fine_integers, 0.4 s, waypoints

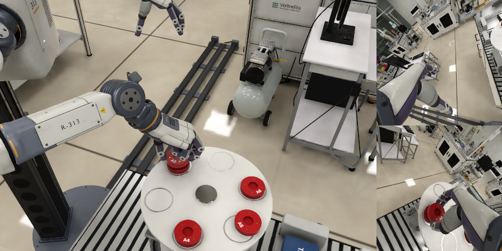R 473 -382 1141, 0 0 -100, 100 0 0, 49, tips 15 13 124, 24 78 125, 6 77 125, -10 42 56, -22 42 51. L 449 -52 1288, 0 0 -100, -100 0 0, 96, tips 15 12 123, 21 -106 124, 4 -106 125, -13 -107 122, -28 -104 102. Base. Camera 451 -916 1746, 6 72 -69, 100 -9 0
47331,-38211,114058,-22206,-22214,6,4908,1508,1348,12407,2374,7764,12519,582,7747,12502,-1014,4245,5583,-2214,4216,5092,44868,-5167,128846,22224,-22188,6,9600,1501,1197,12309,2112,-10564,12424,397,-10617,12530,-1257,-10691,12154,-2817,-10436,10223,0,0,0

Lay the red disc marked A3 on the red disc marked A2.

47347,-38037,113128,-22217,-22221,1,3423,1599,2790,12225,2284,6960,12418,586,7002,12327,-1064,4197,5641,-2177,4217,5079,44850,-5166,128855,22226,-22186,7,9600,1501,1197,12309,2112,-10564,12424,397,-10617,12530,-1257,-10691,12154,-2817,-10436,10223,7,14,-3
